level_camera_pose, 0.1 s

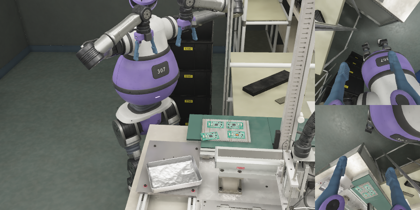R -101 699 1539, 0 100 0, 81 0 59, 100. L 109 687 1654, 0 100 0, -81 0 -59, 100. Camera 967, -3 54 84, 100 6 0
R475675635500600500581500559100 L527672663500600500419500441100

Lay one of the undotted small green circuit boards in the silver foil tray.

R476675635501600502582498557100
